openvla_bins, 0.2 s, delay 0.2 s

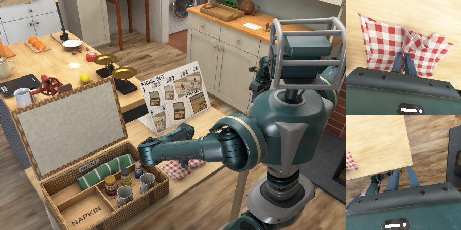R 417 -75 1568, -8 76 65, 78 -36 51, 24. L 56 238 1506, -1 80 60, 79 -36 49, 11. Base. Camera 1102, 1 -80 -60

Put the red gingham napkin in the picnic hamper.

128 128 128 128 128 128 55 129 111 115 128 128 128 12 128 128 128
